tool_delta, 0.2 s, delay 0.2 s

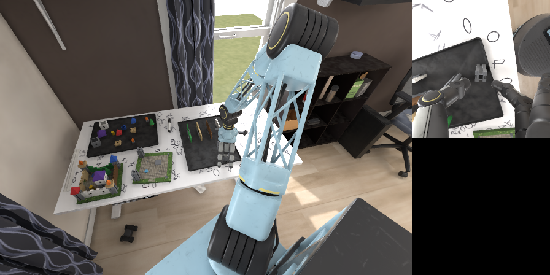R 111 818 697, -1 100 0, -11 0 -99, 46, tips 0 -36 176, 30 123 158, 0 33 178, -30 124 157. Base. Camera 923, 0 72 69, 100 0 0

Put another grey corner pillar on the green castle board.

R501500508500500500501i500501499r500500500 B500500500
